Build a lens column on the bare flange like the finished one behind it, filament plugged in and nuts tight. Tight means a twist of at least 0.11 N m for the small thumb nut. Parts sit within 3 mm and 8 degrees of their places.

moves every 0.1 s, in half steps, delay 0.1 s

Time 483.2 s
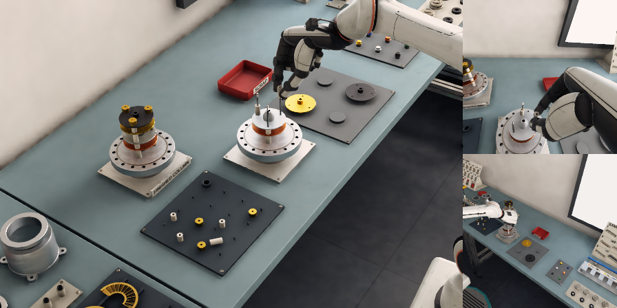C542 R515732565461590481456500590000t522553676i523582678m510564589r486560579l469559572e613672458

R499556497t501507498i501494498
R499534497t500502499i500498499
R500510500t500499500i500501500
Rt500497500
R502498501t500495500i499504500m500500502r500499502l500499501
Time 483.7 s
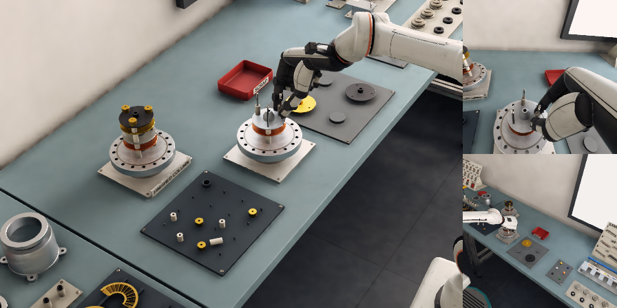C542 R515744565461590481456500590000t522554676i523581677m510564589r486561579l469559572e613672459

Rt500494500i499505500m500499503l500499502
Rt500493500i499505500m500498507r500498506l501498505
Rt500495501m499500506
Rm499500505l501498508
R503496499i500501500r500497505
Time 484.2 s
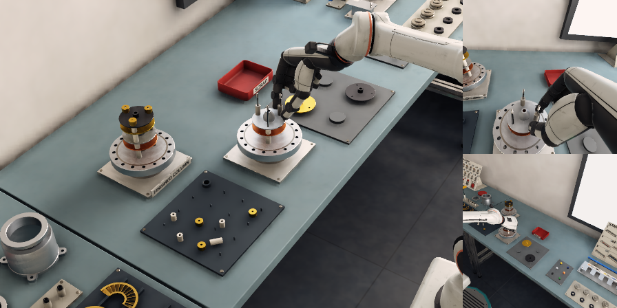C542 R515744565461590481456500590009t521545676i522588678m510562595r486558585l469557577e613672459

R503478499m500500503r500497505l501499505
R503458499m500500503
R501440498m500500503r500500502l500500502
R500432496m500500503r500501502l500500501
R499440497m500500503
